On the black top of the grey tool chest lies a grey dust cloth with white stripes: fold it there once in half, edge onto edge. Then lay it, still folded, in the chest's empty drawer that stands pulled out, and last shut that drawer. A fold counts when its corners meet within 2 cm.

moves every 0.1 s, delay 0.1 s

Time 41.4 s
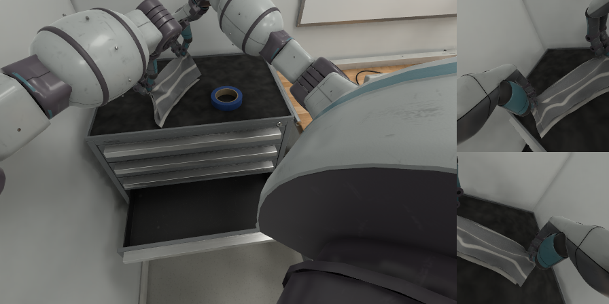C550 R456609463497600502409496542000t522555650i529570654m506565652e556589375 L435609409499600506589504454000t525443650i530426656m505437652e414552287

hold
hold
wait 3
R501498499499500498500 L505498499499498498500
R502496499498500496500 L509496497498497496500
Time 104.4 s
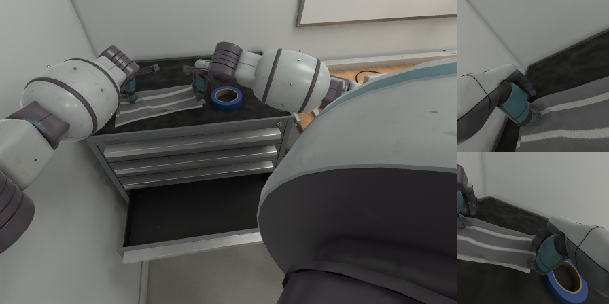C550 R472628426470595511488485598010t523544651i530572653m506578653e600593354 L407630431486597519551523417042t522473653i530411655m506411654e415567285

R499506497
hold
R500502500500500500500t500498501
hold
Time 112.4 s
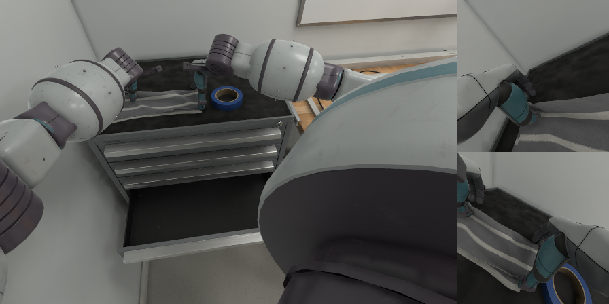C550 R471632431479598502474492596096t524494652i530610655m505610654e597587360 L408629434483595524550530419043t521474653i530411655m506411654e417568286

R496506511501497497500t499530499i500485499m500491499 L499504508505501499500
R496506512501497497500i500489499m500491500 L499504509505501499500
R496505511501497497500t499507499i500493499m500490500 L499504509506501499500
R496504511500498497500t499501499m500491500 L499504508506501499500
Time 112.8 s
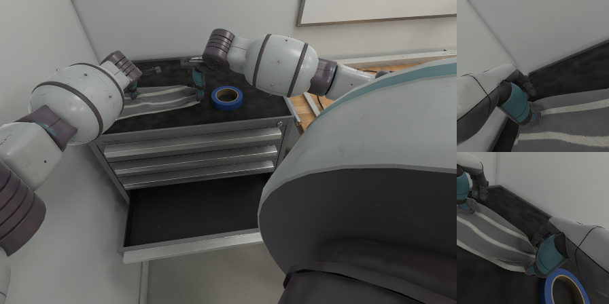C550 R470632435483599501469494595046t523529652i530592654m506599653e593587362 L407629437485594530549534420041t521473654i530411655m506411654e418569286

R495504510500498497500t499498500i500497500m500493500 L499504507506501499500t501502500
R495504510500497497500m500495500 L499504507506502499500
R495503510501497498500t499497501 L499504507505502499500
R496504510m500498501 L499504507505502498500
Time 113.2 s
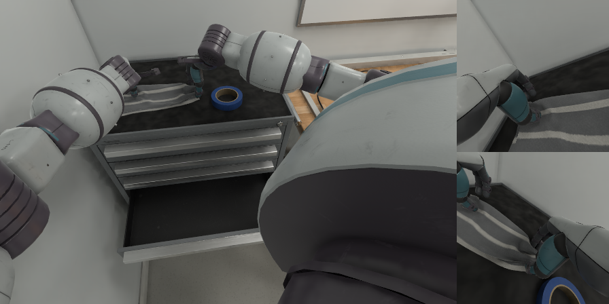C550 R468632439488599500465496594039t522529652i530588654m506589654e589588364 L407628440487592538548539422041t522472653i530411655m506411654e418571285

R497504510500500499500e493500503 L500503507505502498500t500503500e502502500
R498504510e494500503 L499503506505502498500
R497504510m500499500 L499503506505502498500
R498504508 L499504505504501498500t500502500
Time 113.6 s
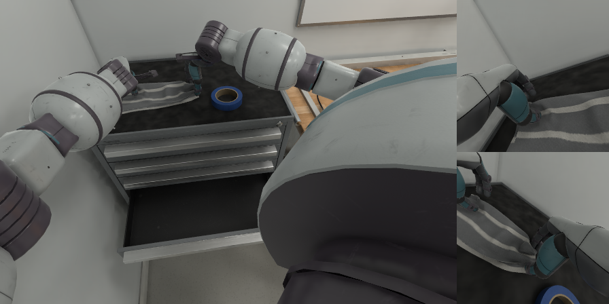C550 R467632443489599500464496593040t522527653i530588654m506588654e585588366 L407628443490589544547543423042t522474653i530411655m506411654e418572285

R498504508 L499503505504501499500t499503500
R498504507500500500500 L499503505504501499500
R497504507t500500501 L499503505504502498500
R498504507 Lt499502501
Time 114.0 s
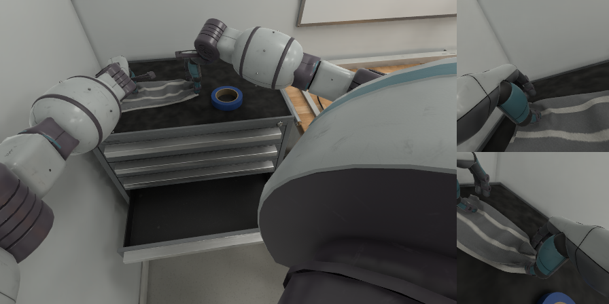C550 R466632446489599499464497593040t522527653i530588654m506587654e583589366 L407628444493587549547546425042t522474653i530411655m506411654e418573285

R498504506 L499504503502501499500
R499505505t500501500 L500503503503501499500
R499505504m500499500 L500504503
L499504503501501499500
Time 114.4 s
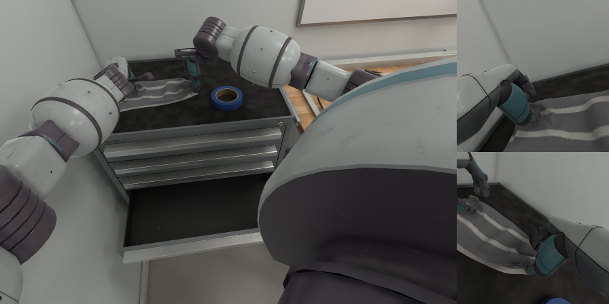C550 R465632448489599499464497593041t522526654i530588654m506587654e581589367 L407628446496585552546548425042t521473653i530411655m506411654e419575285

hold
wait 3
Ri500501501m500501500 Lt500504500
Rt499500500i500502501m500503500
Rt500499500i500503500m500505500
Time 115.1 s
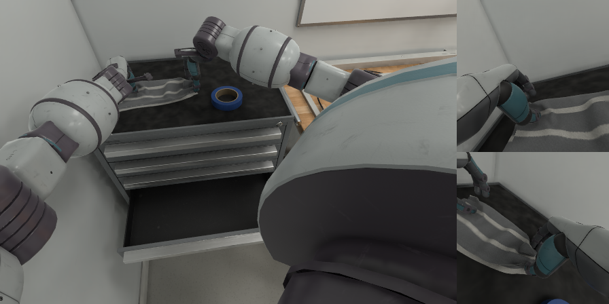C550 R465632449489599499464497593041t522526653i530588654m506586654e581590367 L407628446497585553546548425041t521472653i530411655m506411654e419575285

hold
Rm500502500 Lt500504501
Rt499500500
R499502502 Lt500505501
R499500503
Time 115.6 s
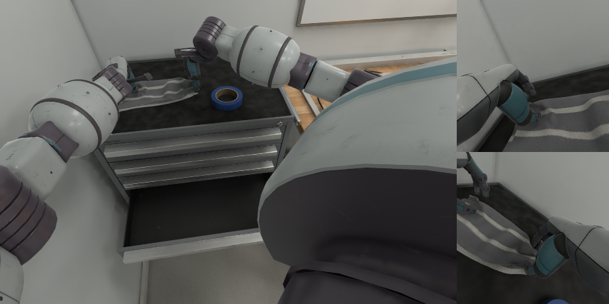C550 R465632449489599499464497593045t522525653i530591654m506591654e581590367 L407628446497585553546548425041t521473653i530411655m506411654e419575285

R499496503
R500492502
R500488501 L500503501t499505501
R500487501
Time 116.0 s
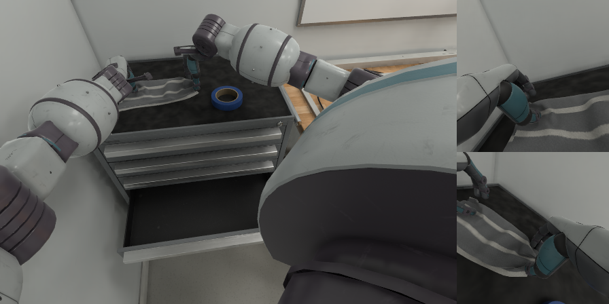C550 R465630449489599499464497593045t521525653i530591654m506591654e581589367 L407628446497585553546548425042t522473653i530411655m506411654e419574284

R500488501
R500491500
R499496500
Lt499505500
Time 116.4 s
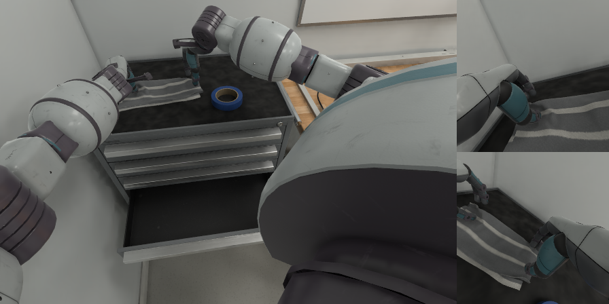C550 R465625449489599500464496593045t521525653i530591654m506591654e581587368 L407628446497585553546548425042t521473654i530411655m506411654e419575285

hold
R500501501
L500502501
R501501500501500500500 L500498501t499506501
R502501500502500501500 L500493500500499501500
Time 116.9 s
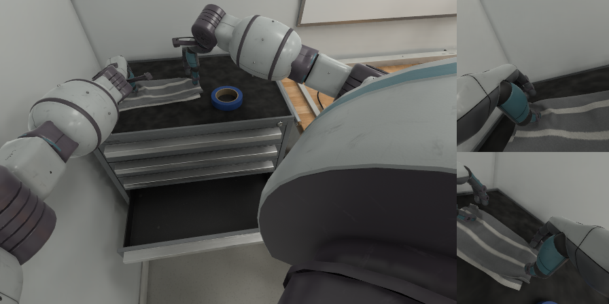C550 R465624449489599500464496593045t521525653i530591654m506591654e581587368 L407628446497585553546548425042t521473653i530411655m506411654e419575284

R503501500504500501500 L500491498497497504500
R505501499506500501500 L499493494493494507500t500499500
R507502499508499502500 L498497491490493507500t501496499
R508502499509499503500 L497498488489493506500t501495499e501486504
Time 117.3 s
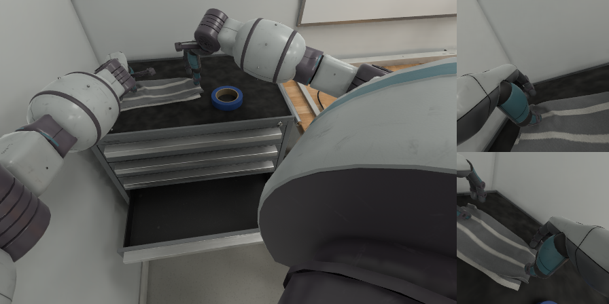C550 R467625449488599507464489593045t521525653i530591654m506591654e584586367 L406625444489588547547546425047t521478654i530411655m506411654e418572285

R508503499509500503500 L495499485488493506500e499485503
R506503498509500502500 L493500481487492505500e500487503
R506503498508500502500 L491502478485492504500e500489503
R505501499507500502500 L491501477484493504500
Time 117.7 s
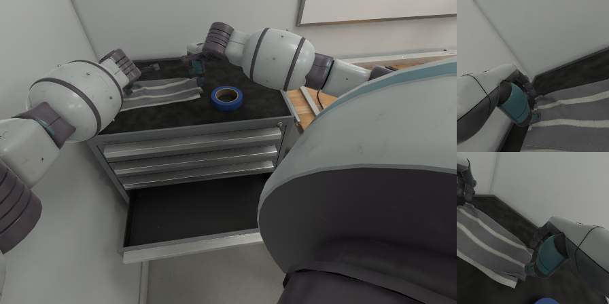C550 R469626449484597519464476590045t521525653i530591654m506591654e591585364 L403625436478593530552537423042t521474653i530411655m506411654e417567286

R505503499505500501500 L492503476485494503500
R503502499503500501500 L492503478486494502500
L491505482488495502500
L494506486491497501500
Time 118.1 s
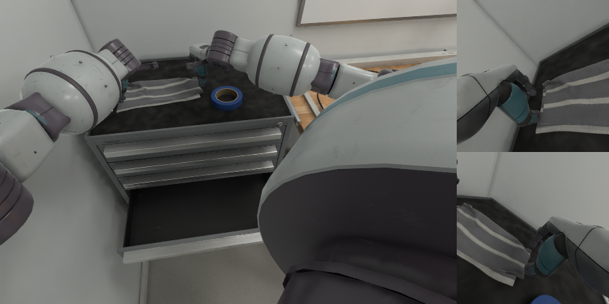C550 R471625449482595526465469588045t521525653i530591654m506591654e595586361 L399626426472596509558524422042t521474653i530411655m506411654e416564286

L496506489493498500500
L497505491495498500500
L498503495
hold
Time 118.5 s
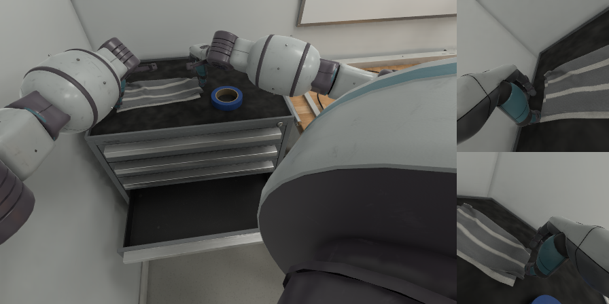C550 R471626449482595526465469589045t521525653i530591654m506591654e595586361 L397628421471596500560518422042t521474653i530411655m506411654e417563286

L500500500499500500500
hold
hold
hold
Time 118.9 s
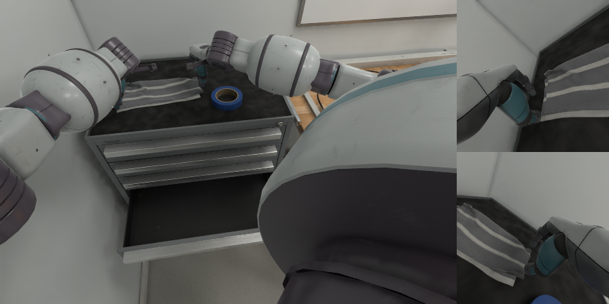C550 R471626449482595526465469589045t521525653i530591654m506591654e595586361 L397628421471596499560517422042t521474653i530411655m506411654e417563287

hold
L500501500
hold
hold
L500501500
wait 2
R499504502 L499504499
R498508505 L499509498
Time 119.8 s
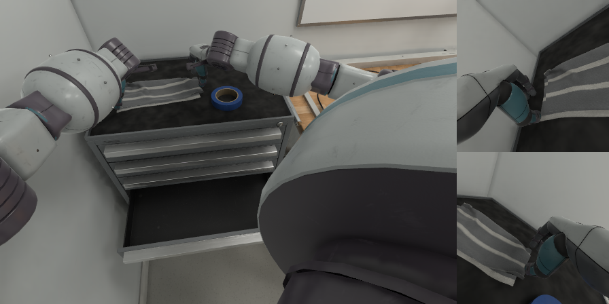C550 R471626449482595526465469589045t521525653i530591654m506591654e595586361 L397628421471596499560517422042t521474653i530411655m506411654e417564287

R499511504 L499511498
R499511502 L499509500
R499509501
L498509500t501501501
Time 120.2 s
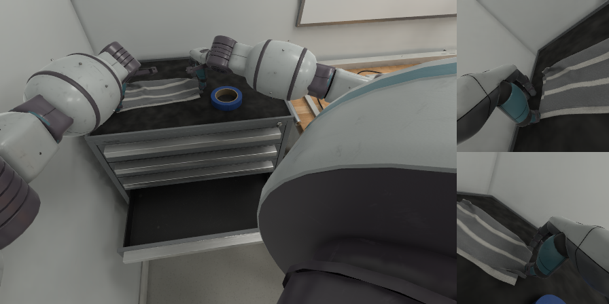C550 R470630450482595526465470589045t521526653i530591654m506591654e593589361 L397631421472596499560517422041t520472652i530411655m506411654e417565287

R501503503t501499500 L497508501
R503503503 Lt502503501
R504503503 Lt503504501
R504502503 Lt503505501
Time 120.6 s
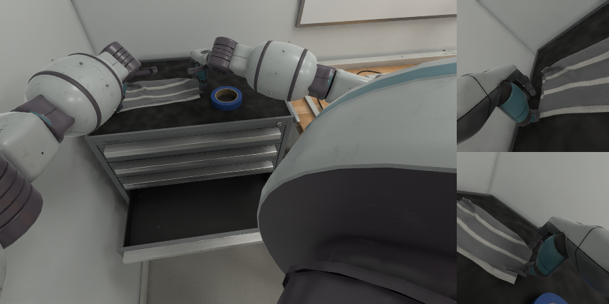C550 R471630451482595526465470589044t522527653i530591654m506591654e593589361 L397631421472596498560516422039t520470652i530411655m506411654e418565288

R504502504t499497500 Lt504506502
R503502504
R502502503t498496501 Lt504507502
Lt505507502
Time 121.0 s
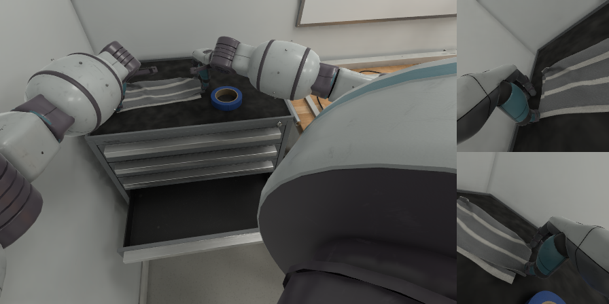C550 R473630451482595526465469589044t523526653i530591654m506591654e595588361 L397630421472596498560516422039t520471653i530411655m506411654e418565288

hold
Rt498496500 Lt505508501
Rt498496500
Lt505509501
hold
R501503501 Lt505509501
R502503499
